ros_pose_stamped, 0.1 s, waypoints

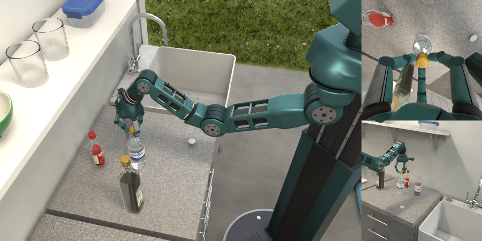R 496 -447 215, 0 0 -100, -81 59 0, 30, tips 0 -22 151, 22 13 151, -19 11 151. Camera 798 384 1120, -37 -60 -71, -85 53 -1
pose: {position: {x: 0.4963, y: -0.4467, z: 0.2149}, orientation: {x: 0.453, y: -0.891, z: -0.001, w: 0.001}}
gripper: {position: 0.0298}
thumb: {thumb_x: 0.0000, thumb_y: -0.0223, thumb_z: 0.1506}
index: {index_x: 0.0220, index_y: 0.0127, index_z: 0.1510}
middle: {middle_x: -0.0189, middle_y: 0.0109, middle_z: 0.1507}

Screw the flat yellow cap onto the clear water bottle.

pose: {position: {x: 0.4966, y: -0.4473, z: 0.2243}, orientation: {x: 0.458, y: -0.889, z: -0.001, w: 0.001}}
gripper: {position: 0.0360}
thumb: {thumb_x: 0.0000, thumb_y: -0.0275, thumb_z: 0.1508}
index: {index_x: 0.0256, index_y: 0.0155, index_z: 0.1515}
middle: {middle_x: -0.0246, middle_y: 0.0137, middle_z: 0.1511}
